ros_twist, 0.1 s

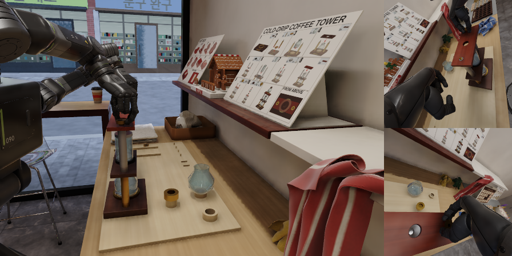R 436 -13 1090, 0 0 -100, 95 -32 -1, 18, tips 15 21 125, 23 50 124, 6 58 126, -10 40 65, -21 39 58. L 362 253 1094, 0 0 -100, -82 57 0, 11, tips 17 -28 107, 17 -65 108, 7 -43 74, -10 -40 66, -22 -39 59. Base. Camera 642 -770 1281, 0 96 -27, 100 1 2

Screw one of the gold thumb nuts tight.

right_twist: {linear: {x: 0.005, y: 0.001, z: -0.003}, angular: {x: 0.05, y: -0.06, z: -1.15}}
right_gripper: {position: 0.000}
right_thumb: {thumb_x: -0.004, thumb_y: -0.010, thumb_z: -0.002}
right_index: {index_x: 0.000, index_y: 0.000, index_z: 0.000}
right_middle: {middle_x: -0.002, middle_y: -0.014, middle_z: -0.001}
right_ring: {ring_x: 0.000, ring_y: 0.000, ring_z: -0.013}
right_little: {little_x: 0.006, little_y: 0.000, little_z: -0.012}
left_twist: {linear: {x: 0.004, y: 0.004, z: -0.002}, angular: {x: 0.00, y: 0.00, z: 0.00}}
left_gripper: {position: 0.011}
left_thumb: {thumb_x: 0.000, thumb_y: 0.000, thumb_z: 0.000}
left_index: {index_x: 0.000, index_y: 0.000, index_z: 0.000}
left_middle: {middle_x: 0.000, middle_y: 0.000, middle_z: 0.000}
left_ring: {ring_x: 0.000, ring_y: 0.000, ring_z: 0.000}
left_little: {little_x: 0.000, little_y: 0.000, little_z: 0.000}
cmd_vel: {linear: {x: 0.000, y: 0.000}, angular: {z: 0.00}}
